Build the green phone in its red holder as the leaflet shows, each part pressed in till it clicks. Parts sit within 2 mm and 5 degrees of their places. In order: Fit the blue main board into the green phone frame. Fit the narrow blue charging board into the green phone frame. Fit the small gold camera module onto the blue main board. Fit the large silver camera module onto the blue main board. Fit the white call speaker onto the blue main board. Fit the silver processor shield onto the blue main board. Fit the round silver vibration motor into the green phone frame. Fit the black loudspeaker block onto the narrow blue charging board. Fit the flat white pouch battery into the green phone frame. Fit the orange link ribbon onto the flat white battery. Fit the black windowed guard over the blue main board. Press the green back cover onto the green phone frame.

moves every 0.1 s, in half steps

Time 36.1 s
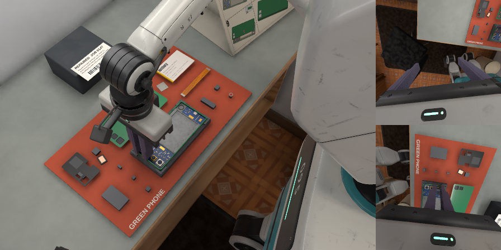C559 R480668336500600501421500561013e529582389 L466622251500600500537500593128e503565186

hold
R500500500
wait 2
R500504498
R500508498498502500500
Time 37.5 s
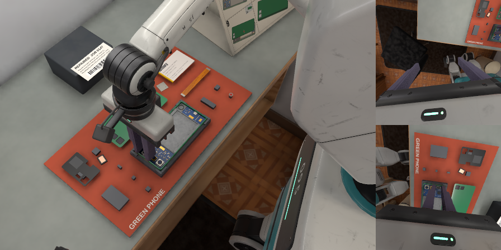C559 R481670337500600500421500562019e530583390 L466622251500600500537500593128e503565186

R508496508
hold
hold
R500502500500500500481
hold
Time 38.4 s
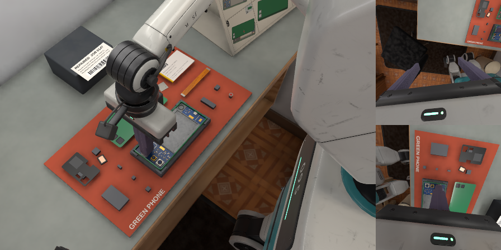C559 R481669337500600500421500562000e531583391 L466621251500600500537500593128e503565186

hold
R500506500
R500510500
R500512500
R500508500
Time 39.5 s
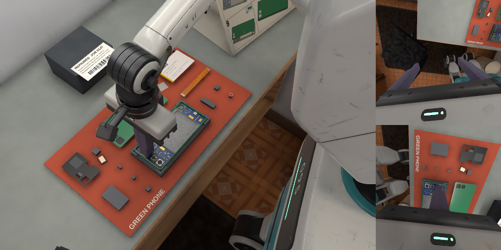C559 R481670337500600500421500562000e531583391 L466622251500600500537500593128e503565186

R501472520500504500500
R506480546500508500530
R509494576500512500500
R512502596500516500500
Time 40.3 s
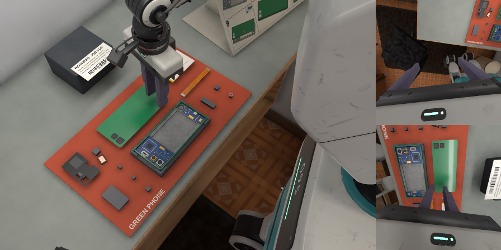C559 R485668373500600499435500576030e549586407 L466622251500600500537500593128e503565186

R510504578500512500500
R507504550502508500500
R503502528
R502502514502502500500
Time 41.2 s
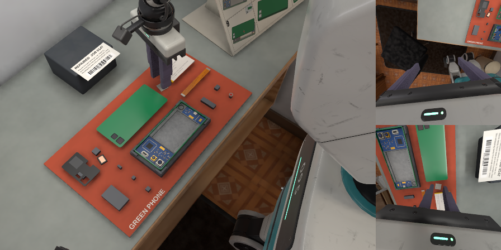C559 R487668383500600500440500580030e555588412 L466621251500600500537500593128e503565186

R500516500
R500530500e494506500
R500532500e494506500
R500524498e496508501
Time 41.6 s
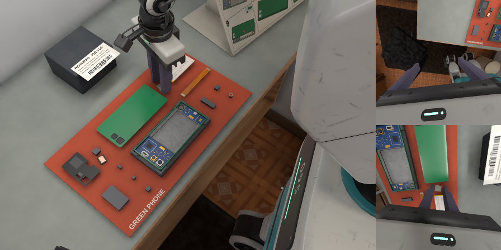C559 R487674383500600500439500580030e554589412 L466621251500600500537500593128e503565186

R500514498e498504500
hold
R500500500
R500500500500500500486
hold
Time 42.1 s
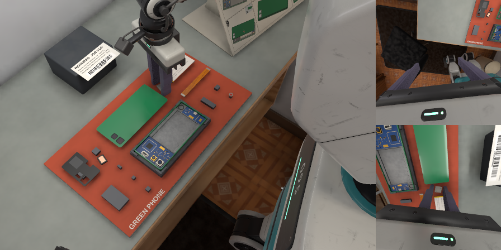C559 R487675383500600500439500580030e554590412 L466621251500600500537500593128e503565186

hold
hold
hold
hold
R500500500500500500493
R500500500500500500504
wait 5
R500480500
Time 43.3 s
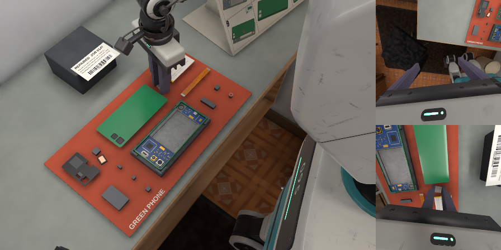C559 R487675383500600500439500580021e554590412 L466621251500600500537500593128e503565186

R500460498
R498454484500498500500
R495464464500494498500
R491482434500488498500
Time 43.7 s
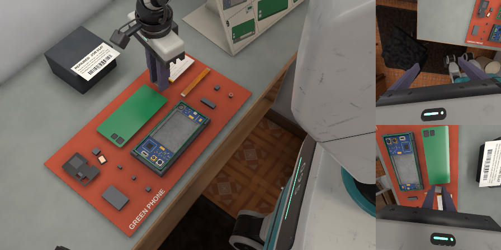C559 R486666377500600500437500578021e554587410 L466621251500600500537500593128e503565186

R489498410500484500500
R488506398500482500500e449484462
R488508398500482500500e445484456
R486508398498482500500e445490454
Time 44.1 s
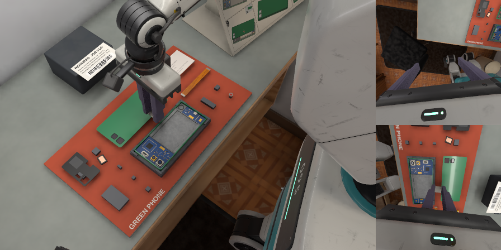C559 R484667355501600501427500568021e542583402 L466621251500600500537500593128e503565186

R488508404498484500500
R491506426498488500500
R494504452498492500500
R497502474498496500500
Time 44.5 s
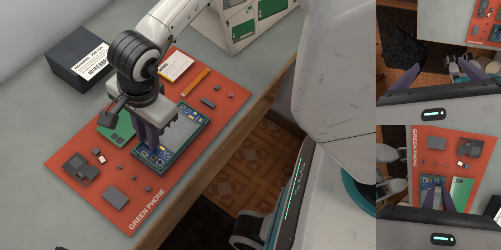C559 R482668341501600500422500562021e533583393 L466622251500600500537500593128e503565186

R498500486
R499500494500498500500
hold
hold
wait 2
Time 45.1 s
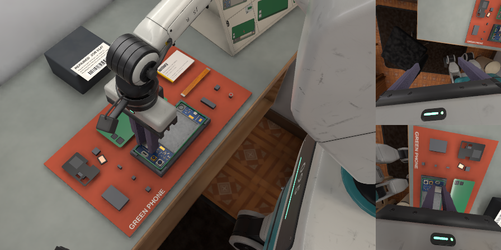C559 R482668340500600500421500561021e532583392 L466621251500600500537500593128e503565186

R500504500
R500508502500500502500
R502508501
R500506500500500500515
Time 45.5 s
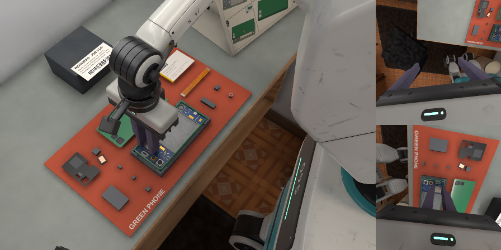C559 R482670340500600500421500561021e532583393 L466621251500600500537500593128e503565186

R500502500500500500506
hold
R500500500
hold
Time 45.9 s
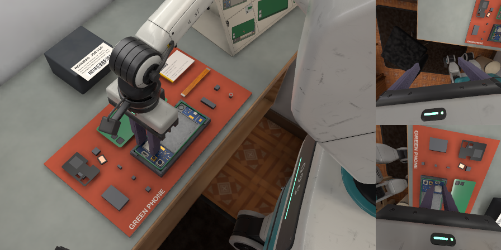C559 R482670340500600500421500561027e532583393 L466621251500600500537500593128e503565186

hold
hold
R503498503
R503496505500500500473
hold
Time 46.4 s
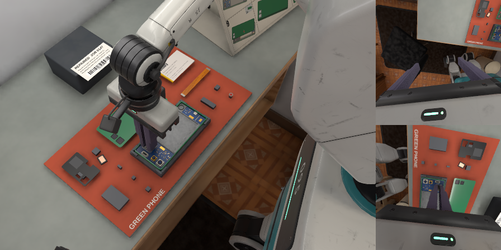C559 R482670341500600500421500561000e533583393 L466621251500600500537500593128e503565186

hold
hold
hold
R500506500
R500510500
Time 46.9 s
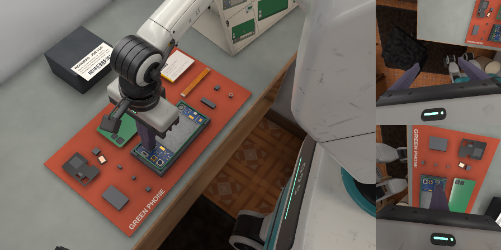C559 R482670341500600500421500561000e533583393 L466621251500600500537500593128e503565186

R502510500
R502508500
hold
hold
R502492500
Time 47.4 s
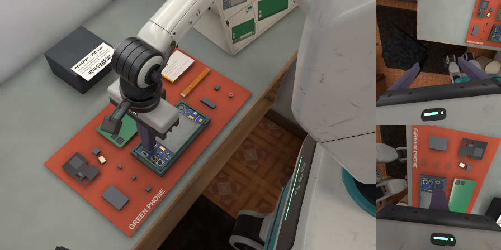C559 R482671341499600500421499561000e533584393 L466621251500600500537500593128e503565186

R505478503
R516472514
R536480528500500500518
R559490545e559490545
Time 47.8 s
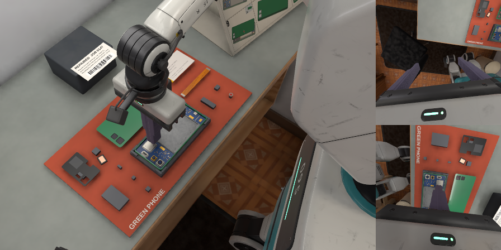C559 R486666344499600500421499561000e537582397 L466622251500600500537500593128e503565186

R577500559e579496556
R585504565e590506561
R587506566e594516558
R587506566500500498500e601524555
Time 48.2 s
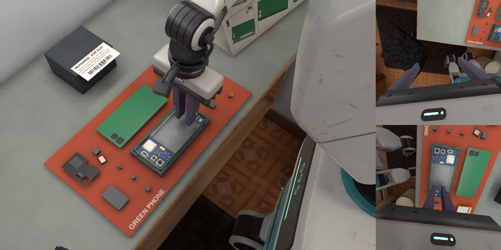C559 R504667358499600500421499561018e556583410 L466621251500600500537500593128e503565186

R587506566e607532547
R585506567e611540539
R582506563
R564504548
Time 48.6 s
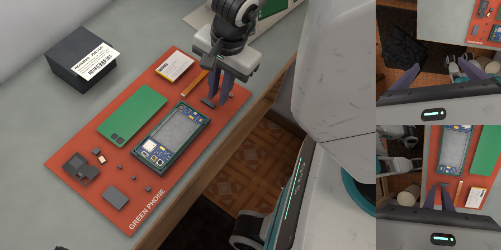C559 R522668372499600499421499561018e581592419 L466621251500600500537500593128e503565186

R543504532
R523502519
R511502510
R503500505
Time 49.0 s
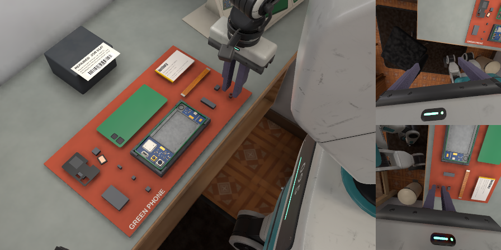C559 R528668376499600499421500561018e590598421 L466621251500600500537500593128e503565186

hold
hold
hold
hold
R502512500
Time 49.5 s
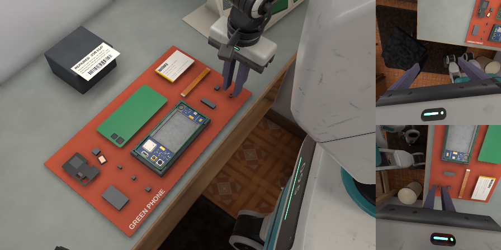C559 R529668377500600500421500561018e590598421 L466621251500600500537500593128e503565186

R502520500
R502520500
R500516500500498500500
R500510500
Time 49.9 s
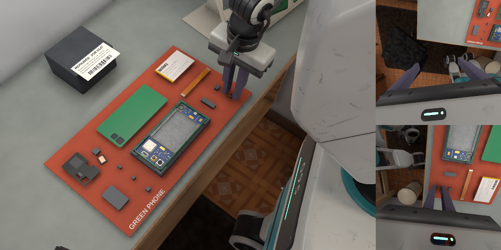C559 R529672377500600500421500561018e590599421 L466621251500600500537500593128e503565186

hold
R500502500
R500500500502500500489
hold
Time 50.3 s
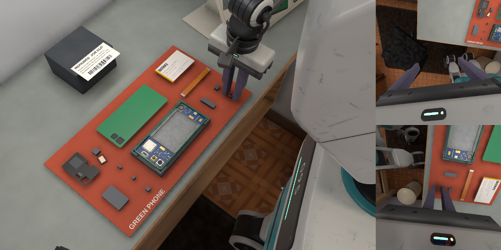C559 R529673377500600501420500561018e589599421 L466621251500600500537500593128e503565186

R500500500500500500500
hold
hold
hold
R498480500500500500497
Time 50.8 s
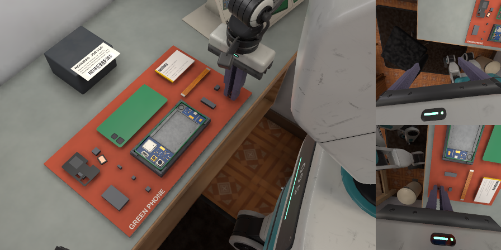C559 R529673377500600500420500561009e589599421 L466621251500600500537500593128e503565186

R493464498500500500504
R475466492
R455476485e450458490
R432492476e424452485
